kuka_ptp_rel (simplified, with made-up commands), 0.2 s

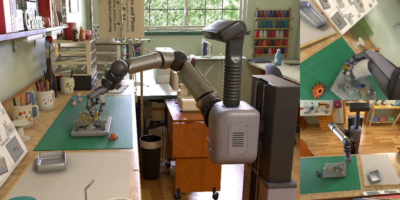R joints 150 33 40 92 -68 -55 44, 561 -137 119, 0 0 -100, 100 -1 0, 9, tips 13 27 104, 20 48 106, 5 48 105, -9 36 47. Torso joints 646. Base. Camera 428 1219 496, -6 -97 -23, -100 6 0

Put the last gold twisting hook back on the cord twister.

PTP_REL {A1 0.91, A2 5.81, A3 -1.49, A4 -0.66, A5 -0.92, A6 -1.02, A7 -5.78}
GRIP(0.0)
SET_torso({t1 0.9})
